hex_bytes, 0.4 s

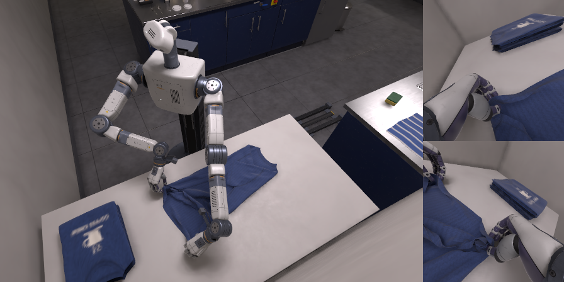R -266 1148 517, 20 96 -20, -54 -7 -84, 17, tips 15 31 124, 21 63 126, 4 63 125, -13 63 122, -27 66 109. L -95 1148 240, -22 96 18, 77 6 63, 17, tips 15 -31 124, 21 -63 125, 4 -63 125, -12 -63 122, -27 -65 109. Base. Camera 1183, 0 81 59, 100 0 0

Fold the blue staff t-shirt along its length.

8038017F3800800800B897FE7E07FF8018208017FF81C7FF8008238008008248008047FF7F4800800800B907FE8218008007DD8008007DC8008007DD8008007DD800800800800
